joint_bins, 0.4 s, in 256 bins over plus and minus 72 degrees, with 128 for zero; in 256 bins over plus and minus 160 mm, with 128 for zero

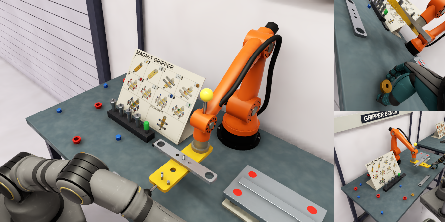R joints 58 56 9 65 32 68 -112, 440 -329 14, 0 0 -100, 71 70 0, 44, tips 13 11 104, 18 67 105, 3 67 106. Torso joints 553. Base. Camera 146 -597 782, 42 68 -60, 86 -52 1

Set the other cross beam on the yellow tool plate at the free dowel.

128 125 128 128 128 130 130 145 128 128 128 128 128 128 128 128 128 128 128 128 128
